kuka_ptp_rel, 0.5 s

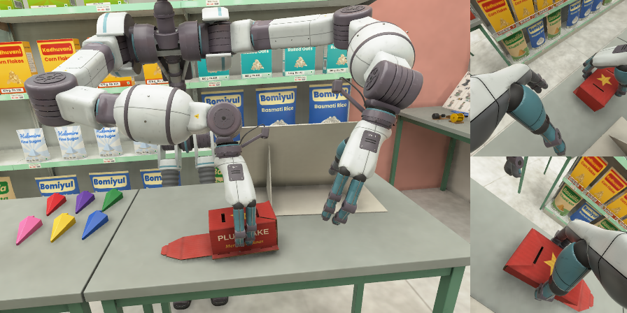R joints 94 7 -95 87 51 -79 81, 673 210 66, -23 -2 -97, 97 6 -23, 89, tips 21 2 154, 30 110 155, 5 111 155. L joints 114 63 -113 82 117 -55 -5, 715 417 157, -41 -22 -88, -88 36 32, 119, tips 21 14 152, 30 -130 153, 6 -131 155. Torso joints 503. Base. Camera 1286 174 463, -94 4 -34, 7 100 -6

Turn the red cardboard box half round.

R: PTP_REL {A1 -1.27, A2 -1.27, A3 0.93, A4 -0.95, A5 -1.23, A6 -6.50, A7 13.05}
R: GRIP(73.9)
L: PTP_REL {A1 -0.01, A2 -0.04, A3 -0.02, A4 0.00, A5 -0.02, A6 0.02, A7 0.05}
